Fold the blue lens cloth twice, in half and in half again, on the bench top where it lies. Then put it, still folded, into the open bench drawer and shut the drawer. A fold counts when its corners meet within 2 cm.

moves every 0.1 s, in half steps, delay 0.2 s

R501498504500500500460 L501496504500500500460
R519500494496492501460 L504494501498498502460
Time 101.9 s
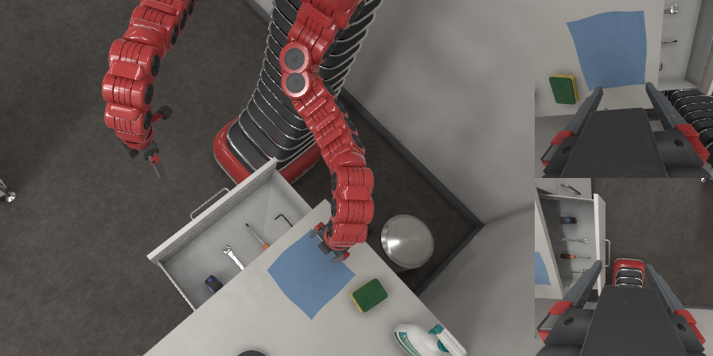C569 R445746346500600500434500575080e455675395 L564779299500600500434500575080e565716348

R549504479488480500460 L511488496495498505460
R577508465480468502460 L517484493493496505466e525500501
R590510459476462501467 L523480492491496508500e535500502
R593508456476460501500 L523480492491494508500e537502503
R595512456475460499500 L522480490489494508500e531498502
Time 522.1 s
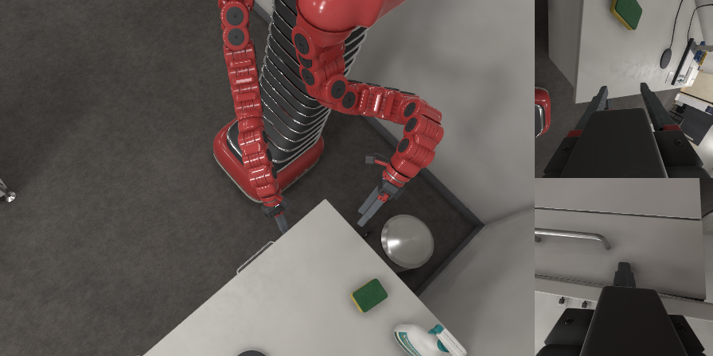C569 R547828316541562433582507557000e509778410 L590770319460574446470434431060e622745398

R465488539
R460478546e476528544
R454468551
R451456555
R449452557
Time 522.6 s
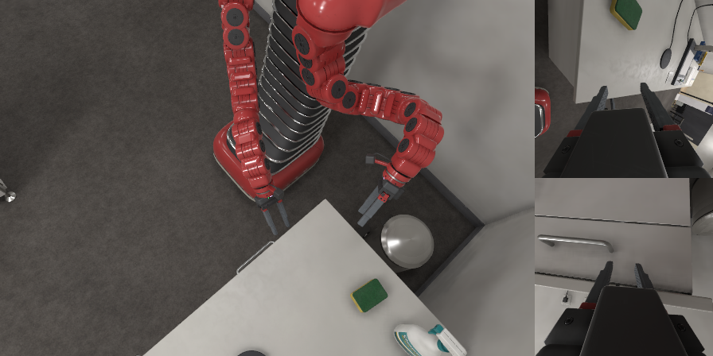C569 R540826323541562433583506556040e507784418 L590770319460574446470434431060e622745398

R450450559
R450450559
R449450557
R453454553e466500533
R467468539
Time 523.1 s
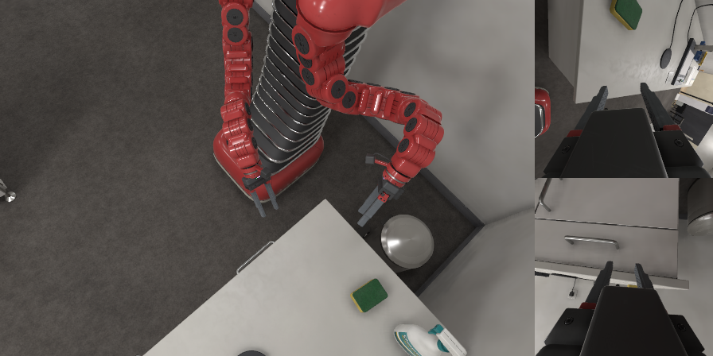C569 R529816336541562433583507556040e500787429 L590770319460574446470434431060e622745398

R482480519
hold
hold
hold
R501496504
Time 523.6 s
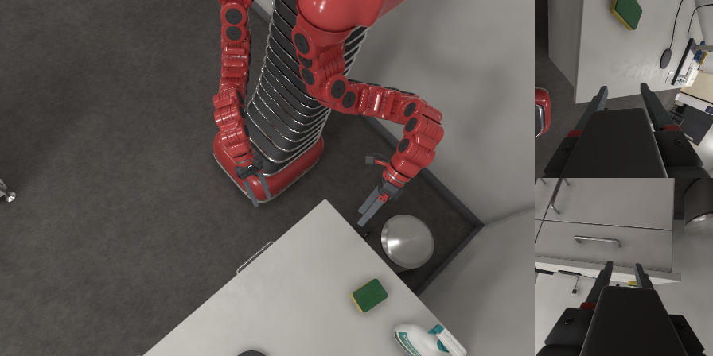C569 R524811341541562433582506556040e496787434 L590770319460574446470434431060e622745397

hold
hold
hold
hold
hold
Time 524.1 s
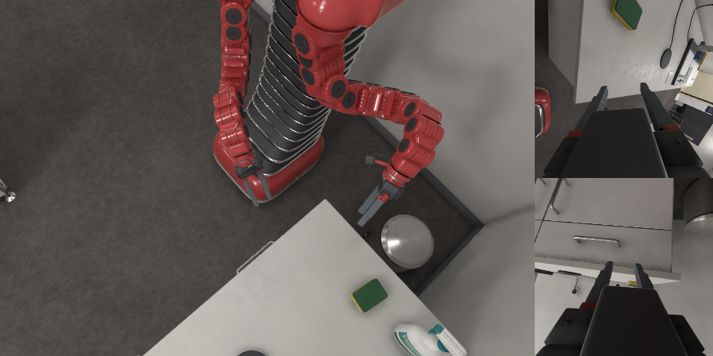C569 R524810342541562433582506556040e496787434 L590770319460574446470434431060e622745398

hold
hold
hold
hold
hold
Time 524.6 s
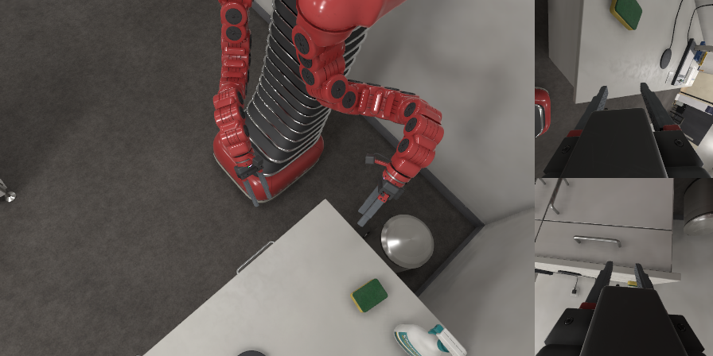C569 R524810342541562433582506556040e496787434 L590770319460574446470434431060e622745398

done
